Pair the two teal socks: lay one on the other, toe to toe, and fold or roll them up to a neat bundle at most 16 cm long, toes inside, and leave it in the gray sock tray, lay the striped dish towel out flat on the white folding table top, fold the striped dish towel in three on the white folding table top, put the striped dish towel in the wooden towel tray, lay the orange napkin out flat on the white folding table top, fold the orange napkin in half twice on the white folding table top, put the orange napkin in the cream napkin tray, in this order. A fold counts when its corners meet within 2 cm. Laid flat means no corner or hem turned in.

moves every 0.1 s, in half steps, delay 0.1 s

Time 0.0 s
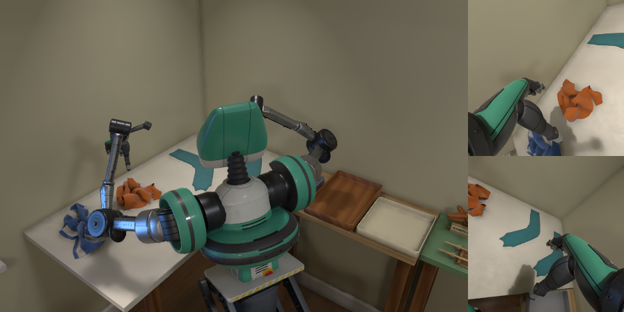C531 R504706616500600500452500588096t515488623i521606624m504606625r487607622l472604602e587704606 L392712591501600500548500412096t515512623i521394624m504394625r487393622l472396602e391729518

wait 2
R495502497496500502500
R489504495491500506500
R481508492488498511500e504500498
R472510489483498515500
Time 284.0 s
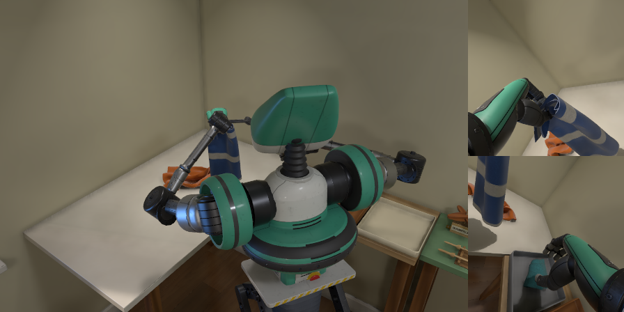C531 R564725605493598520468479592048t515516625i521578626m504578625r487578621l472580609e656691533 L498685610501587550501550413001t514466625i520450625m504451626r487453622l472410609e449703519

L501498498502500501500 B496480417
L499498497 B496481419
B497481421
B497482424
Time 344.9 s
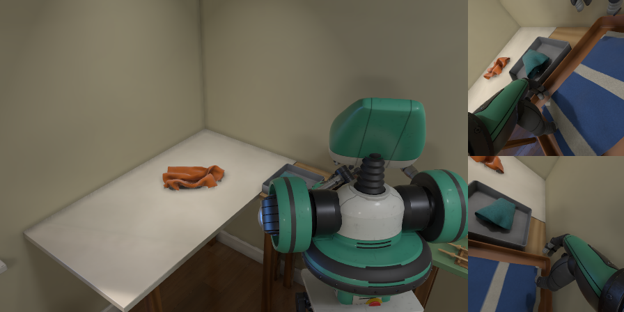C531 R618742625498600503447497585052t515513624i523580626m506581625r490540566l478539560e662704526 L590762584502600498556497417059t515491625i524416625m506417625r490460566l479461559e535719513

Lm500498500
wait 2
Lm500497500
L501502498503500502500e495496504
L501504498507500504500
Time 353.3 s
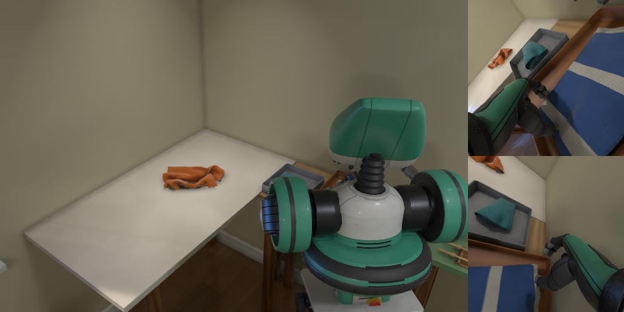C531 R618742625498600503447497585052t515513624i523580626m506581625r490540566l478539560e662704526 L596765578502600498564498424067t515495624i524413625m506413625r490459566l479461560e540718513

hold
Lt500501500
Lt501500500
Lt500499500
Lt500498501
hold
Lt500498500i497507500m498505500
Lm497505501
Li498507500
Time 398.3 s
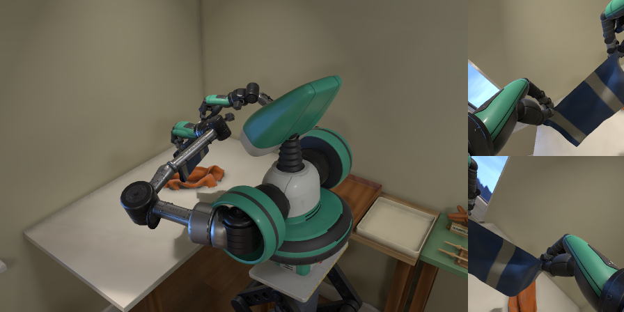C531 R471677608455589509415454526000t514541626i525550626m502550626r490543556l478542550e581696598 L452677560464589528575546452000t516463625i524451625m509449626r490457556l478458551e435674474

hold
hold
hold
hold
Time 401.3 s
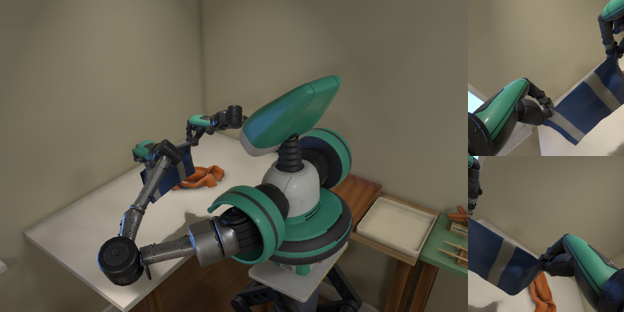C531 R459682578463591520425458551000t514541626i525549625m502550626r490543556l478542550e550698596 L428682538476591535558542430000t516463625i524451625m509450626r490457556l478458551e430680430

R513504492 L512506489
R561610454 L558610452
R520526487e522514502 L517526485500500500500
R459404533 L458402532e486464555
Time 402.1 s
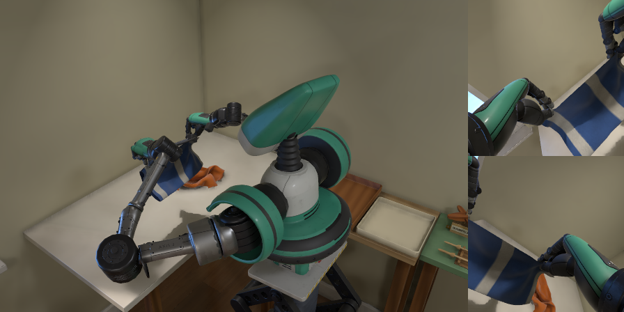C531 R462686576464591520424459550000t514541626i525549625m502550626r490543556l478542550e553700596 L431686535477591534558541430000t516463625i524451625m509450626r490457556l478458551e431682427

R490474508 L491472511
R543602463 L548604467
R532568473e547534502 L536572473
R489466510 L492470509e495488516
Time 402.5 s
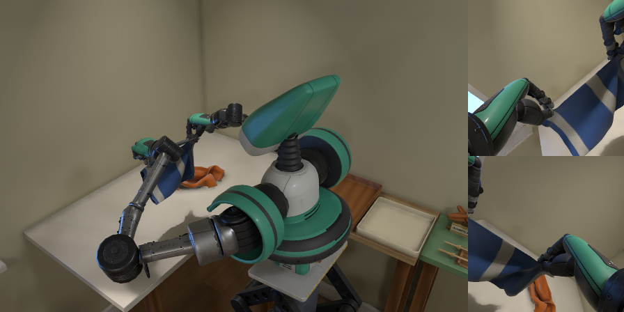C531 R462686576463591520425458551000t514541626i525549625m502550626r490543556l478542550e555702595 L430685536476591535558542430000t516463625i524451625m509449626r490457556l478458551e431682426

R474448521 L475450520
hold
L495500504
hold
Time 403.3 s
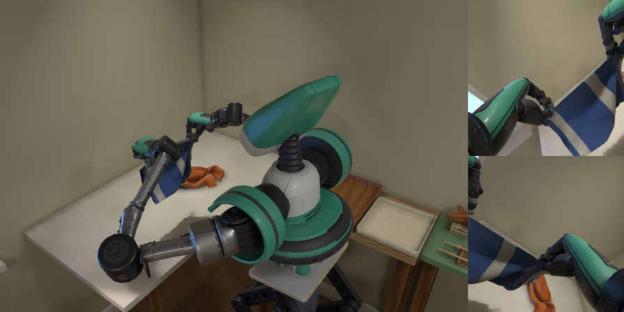C531 R460680577463591521425458551000t514541626i525549625m502550626r490543556l478542550e552698596 L429680537476591535558542430000t516463625i524451625m509449626r490457556l478458551e430680428

R500498500
L501500498
hold
hold
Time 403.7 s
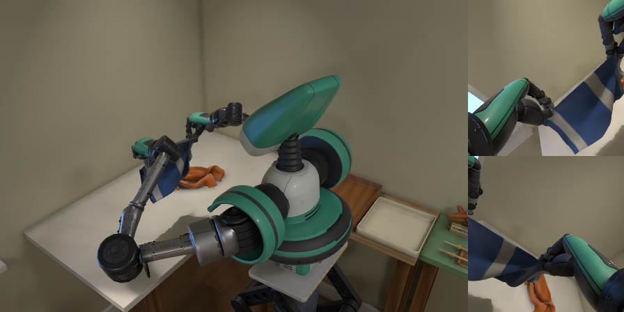C531 R460680578463591520425458551000t514541626i525549625m502550626r490543556l478542550e552698596 L429680537476591535558542430000t516463625i524451625m509449626r490457556l478458551e430680428

hold
hold
hold
hold
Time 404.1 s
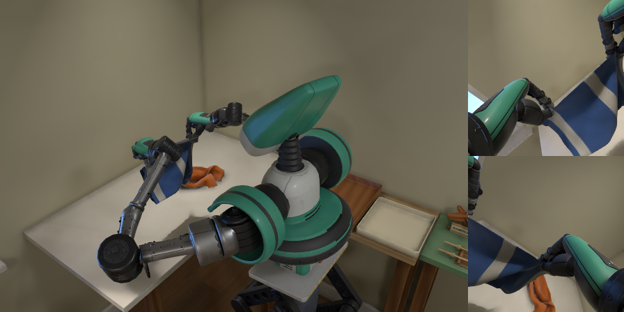C531 R460680578463591520425458551000t514541626i525549625m502550626r490543556l478542550e552698596 L429680537476591535558542430000t516463625i524451625m509449626r490457556l478458551e430680428

hold
hold
hold
hold
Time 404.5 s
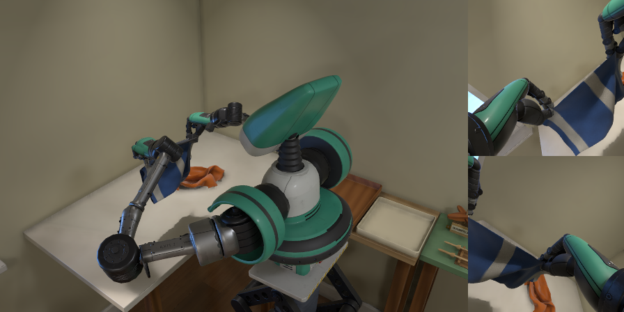C531 R460680578463591520425458551000t514541626i525549625m502550626r490543556l478542550e552698596 L429680537476591535558542430000t516463625i524451625m509449626r490457556l478458551e430680428

hold
hold
hold
hold
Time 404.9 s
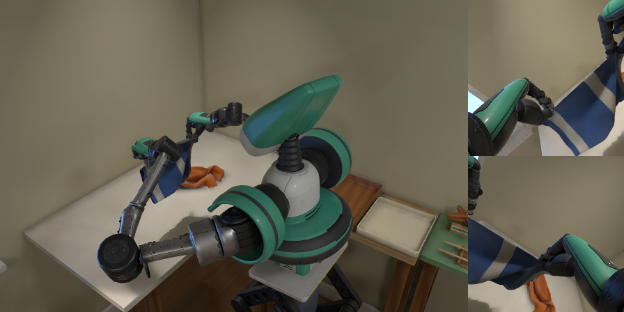C531 R460680578463591520425458551000t514541626i525549625m502550626r490543556l478542550e552698596 L429680537476591535558542430000t516463625i524451625m509449626r490457556l478458551e430680428

hold
hold
hold
hold
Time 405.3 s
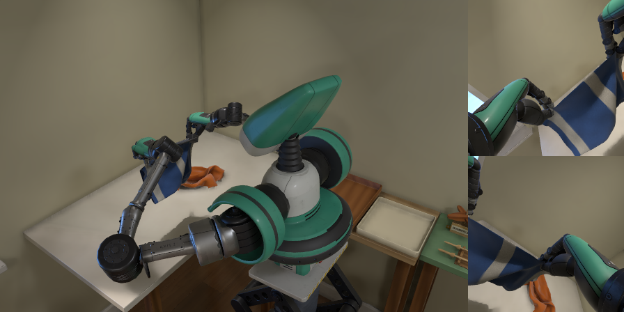C531 R460680578463591520425458551000t514541626i525549625m502550626r490543556l478542550e552698596 L429680537476591535558542430000t516463625i524451625m509449626r490457556l478458551e430680428

hold
hold
hold
R469442525 L469440523
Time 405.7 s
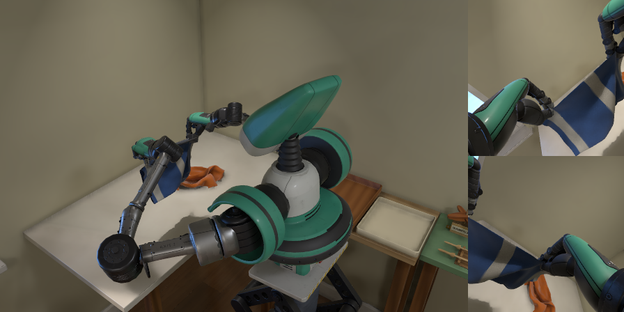C531 R460680578463591520425458551000t514541626i525549625m502550626r490543556l478542550e552698596 L429680537476591535558542430000t516463625i524451625m509449626r490457556l478458551e430680428

R453406539 L453406536
R510502492500500500500 L508504491
R581630438 L577630436e521540409
R551574459 L549572458
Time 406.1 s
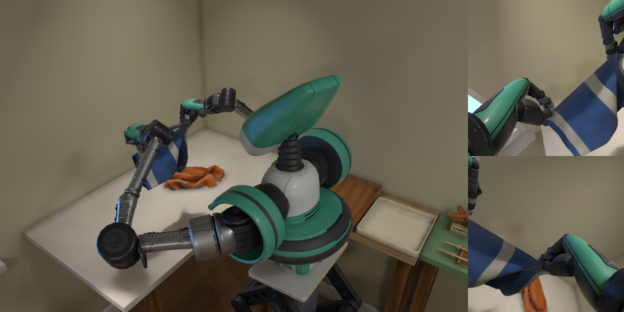C531 R456673581463591520425458551000t514541626i525550625m502550626r490543556l478542550e547694596 L425673540477591535558542430000t516463625i524451625m509449626r490457556l478458551e429678432

R458416532 L459416530
R434398550 L440400549
R509540489e523514501 L514542490
R568620444 L570618443
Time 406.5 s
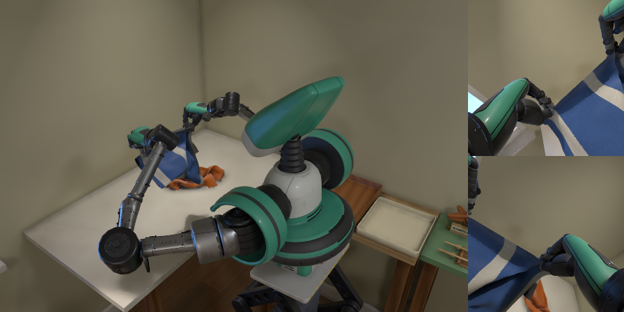C531 R456671580463591521425458551000t514541626i525549625m502550626r490543556l478542550e545694595 L425671540476591535558542430000t516463625i524451625m509449626r490457556l478458551e429677433

R520506484 L521504483e503502488
R442376548 L438374548
R464444529 L462444530
R547602464 L544602464e514528438
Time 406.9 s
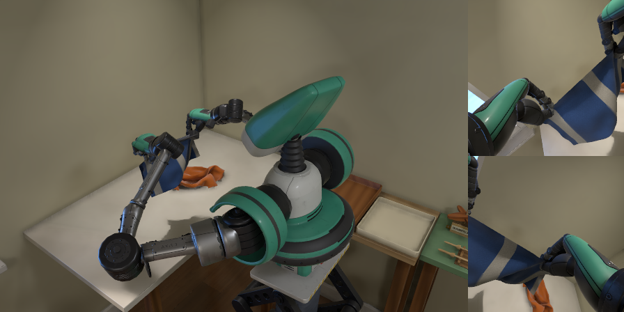C531 R458672579462590521425457551000t514541626i525550625m502550626r490543556l478542550e546694596 L427671538475590536558543431000t516463625i524451625m509449626r490457556l478458551e429678432

R568618446e583564501 L567618448
R513508487 L514508490
R470446524 L469448525
R469470525 L469470525
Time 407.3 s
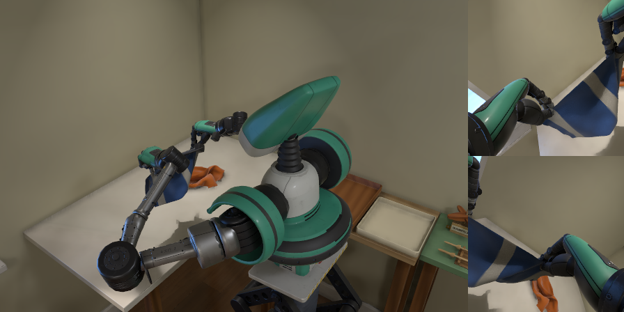C531 R463684574462590521425457551000t514541626i525549625m502550626r490543556l478542550e554701596 L432684534475590536558543431000t517463625i524451625m509449626r490457556l478458551e431681425

L485496512
hold
hold
hold
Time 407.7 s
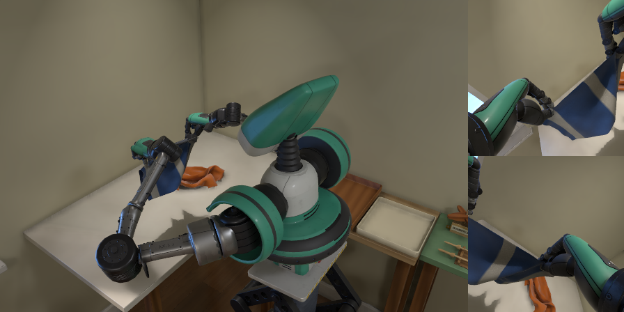C531 R459681578463591521425458551000t514541626i525549625m502550626r490543556l478542550e551699596 L428680537476591535558542430000t517463625i524451625m509449626r490457556l478458551e430680428

hold
hold
hold
hold
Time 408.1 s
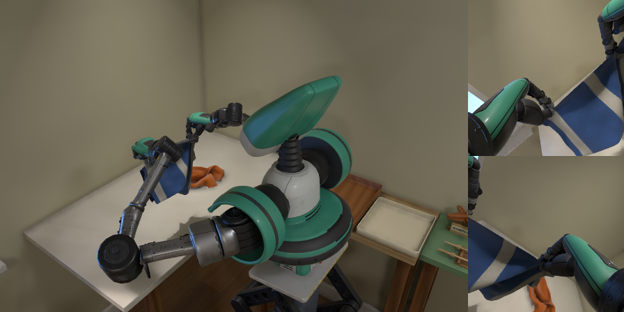C531 R459681578463591521425458551000t514541626i525549625m502550626r490543556l478542550e551699596 L429680537476591535558542430000t517463625i524451625m509449626r490457556l478458551e430680428

L501498498
R501498498 L499498497
hold
hold
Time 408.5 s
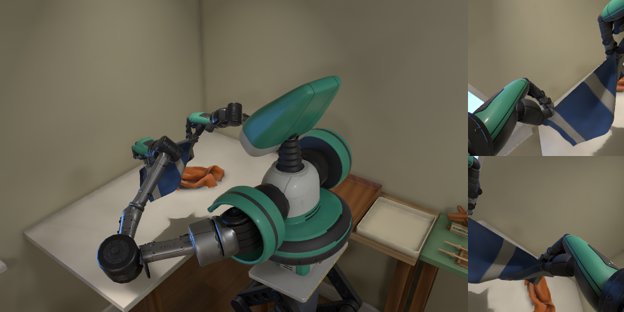C531 R459680577463591521425458551000t514541626i525550625m502550626r490543556l478542550e551699596 L429680537476591535558542430000t517463625i524451625m509449626r490457556l478458551e430680428

hold
hold
hold
hold
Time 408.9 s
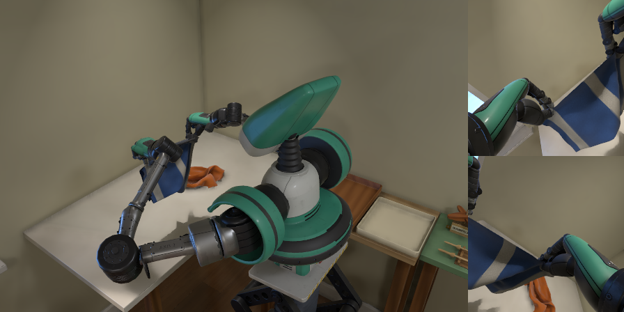C531 R459680577463591521425458551000t514541626i525550625m502550626r490543556l478542550e551699596 L428680537476591535558542430000t517463625i524451625m509449626r490457556l478458551e430680428

hold
hold
hold
hold
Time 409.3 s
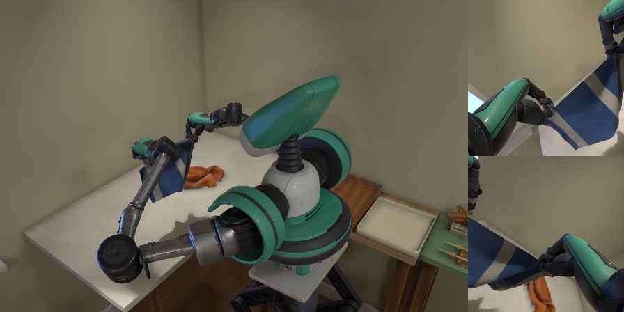C531 R459680577463591521425458551000t514541626i525550625m502550626r490543556l478542550e551699596 L428680537476591535558542430000t517463625i524451625m509449626r490457556l478458551e430680428

hold
hold
hold
hold
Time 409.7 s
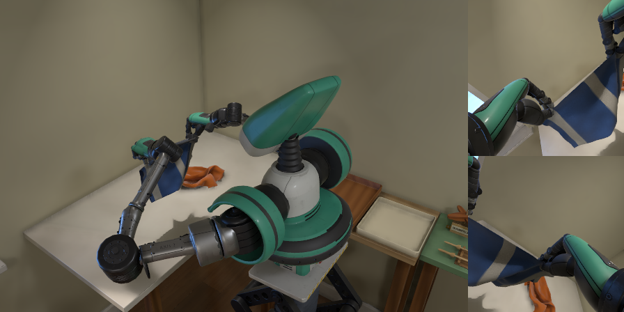C531 R459680577463591521425458551000t514541626i525550625m502550626r490543556l478542550e551699596 L428680537476591535558542430000t517463625i524451625m509449626r490457556l478458551e430680428

hold
hold
hold
hold
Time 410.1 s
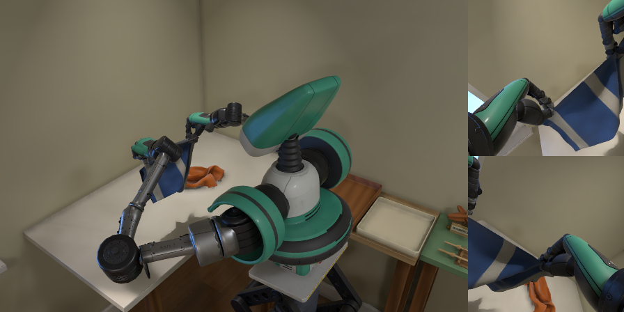C531 R459680577463591521425458551000t514541626i525550625m502550626r490543556l478542550e551699596 L428680537476591535558542430000t517463625i524451625m509449626r490457556l478458551e430680428

hold
hold
hold
hold
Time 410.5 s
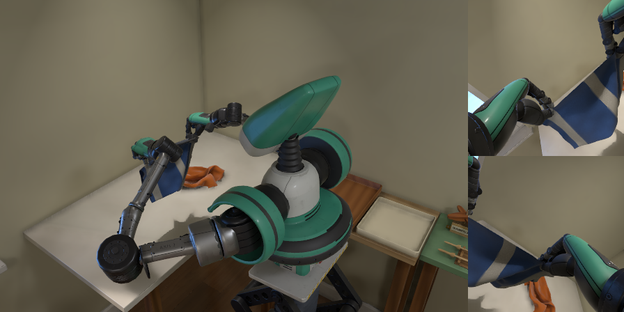C531 R459680577463591521425458551000t514541626i525550625m502550626r490543556l478542550e551699596 L428680537476591535558542430000t517463625i524451625m509449626r490457556l478458551e430680428

hold
hold
R487500506 L488502504
R472502510 L471504508
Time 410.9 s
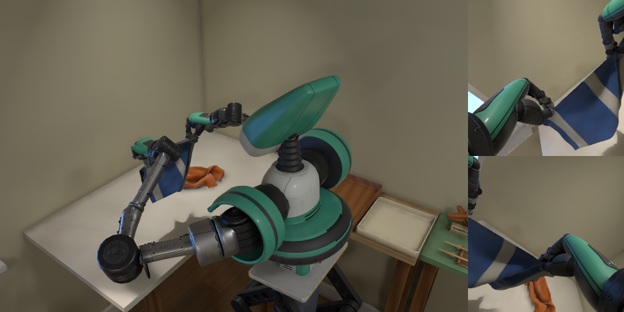C531 R459680577463591521425458551000t514541626i525550625m502550626r490543556l478542550e551699596 L428680537476591535558542430000t517463625i524451625m509449626r490457556l478458551e430680428

R457508515 L456510512
R447512516 L445514515
R446514517 L444518516
R450516518 L447518516
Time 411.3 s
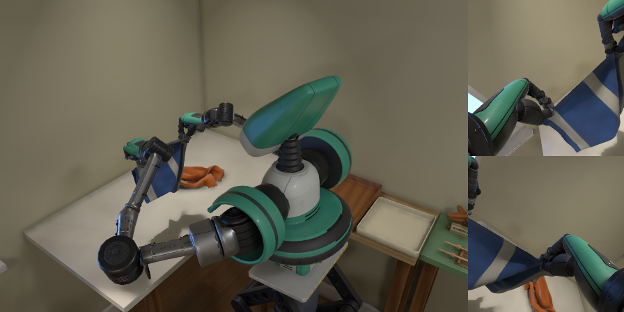C531 R451682580463591521425458551000t514541626i525550626m502550626r490543556l478542550e546699594 L420682539476591535558542430000t517463625i524451625m509449626r490457556l478458551e430682428

R452520519 L451520513
R453522517 L452524514
R457524515 L454526513
R457526515 L456528512
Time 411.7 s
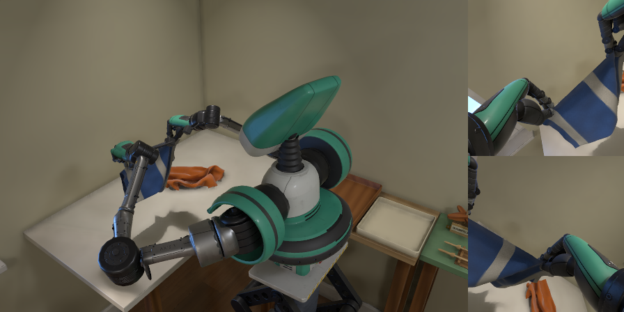C531 R439687584463591521425458551000t514541626i526550626m502550626r490543556l478542550e541700592 L408687543477591535558542430000t517463625i524451625m509450626r490457556l478458551e431684430

R458532513500500500500 L457532511500498500500
R460536514498500499500 L459536509498498499500
R462544514498500499500e489504491 L459542509497500498500e500506507
R462550514498500499500 L460546510
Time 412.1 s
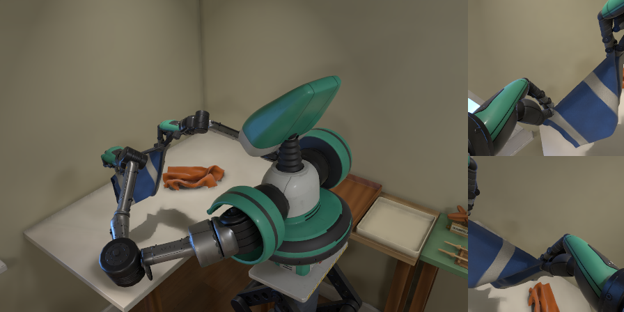C531 R430694587464591520424459551000t514541626i526550626m502550626r490543556l478542550e537701589 L399695546477591534559541430000t517463625i524451625m509450626r490457556l478458551e431686431

R466550512498498499500 L463550509498500499500
R472552510497498498500 L467552507497500498500
R481552507497500498500 L478550505
R491550503499500497500 L489550502497500498500
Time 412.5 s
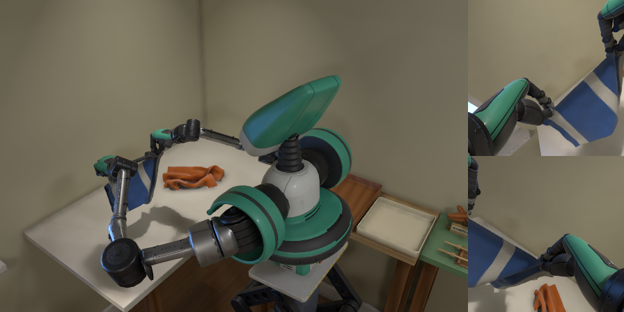C531 R423704589466592518423461551000t514541626i526550626m502550626r490543556l478542550e535703587 L392704548479592532559538429000t517463625i524451625m509450626r490457556l478458551e431689433

R504546498499500497500 L500548496
R513546492498500496500 L511544490497500498500
R523544484 L521542483497500498500
R531544477498500496500 L528544475497500498500
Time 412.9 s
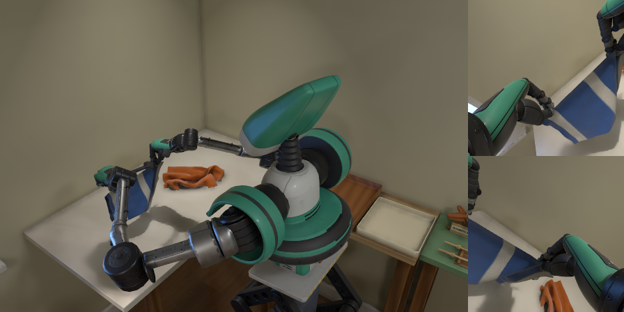C531 R423714588468593517422464552000t514541626i526550626m502550626r490543556l478542550e537707586 L392715547481593530560536428000t517463625i524451625m509449626r490457556l478458551e432692432

R536542473e531520503 L534544470497500498500e507504467
R539540473498500496500 L537542469497500498500
R538540470496500495500 L538542470495500497500
R537540472496500495500 L538542470495500497500
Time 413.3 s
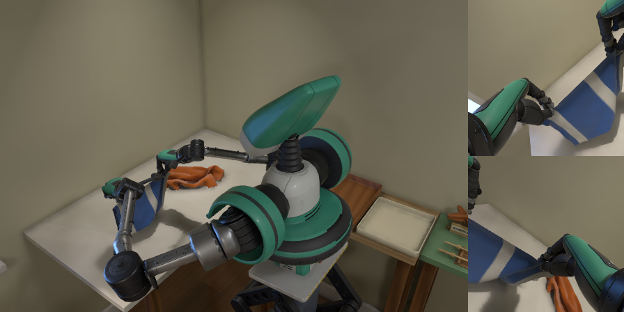C531 R430724583470594516421466552000t514541626i526550626m502550626r490543556l478542550e543711586 L399724542482594528560533428000t517463625i524451625m509449626r490457556l478458551e434694426

R535540475498500496500 L536542471495500497500
R532542476498500496500 L533540471495500497500
R534542474496500495500 L532540473495500497500
R534540474496500495500 L532540473496500495500
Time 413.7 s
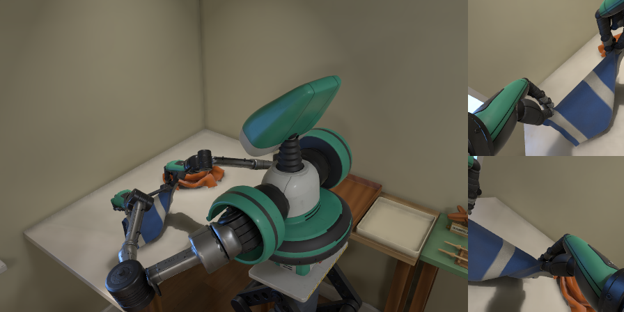C531 R438733577473595514421470553000t514541626i526550626m502550626r490543556l478542550e549716585 L407733536484595525561530427000t517463625i524451625m509449626r490457556l478458551e436696420

R532538476496500495500e524510499 L532540473495500497500
R532538476496500495500 L534540474495500497500
R535538472496498495500 L532540473495500497500
R536538473497498493500 L533540471495500497500
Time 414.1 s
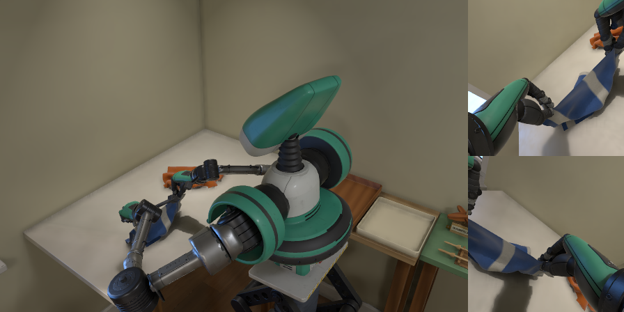C531 R445741571476596511420474554000t514541626i526550626m502550626r490543556l478542550e554719584 L414742530487597523562526426000t517463625i524451625m509449626r490457556l478458551e438697416

R534538474497500493500 L535538472495500497500
R534538474496500495500 L532538473493500496500
R534538474496500495500 L532538473494500494500
R532538476495500492500 L534540474494500494500
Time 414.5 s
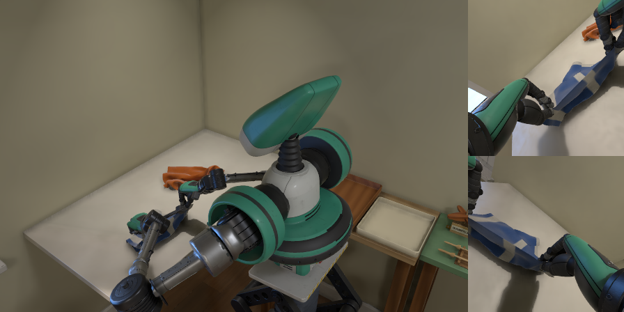C531 R452750565480598509419478554000t514541626i526550626m502550626r490543556l478542550e560722583 L421750524489598519562522425000t517463625i524451625m509449626r490457556l478458551e441698412

R532538476494500491500 L534538474492500495500
R532536476495498492500e519504500 L532536473492500495500e504498491
R531534477495498492500 L531534475493500496500
R527528480495500492500 L527528480493502496500
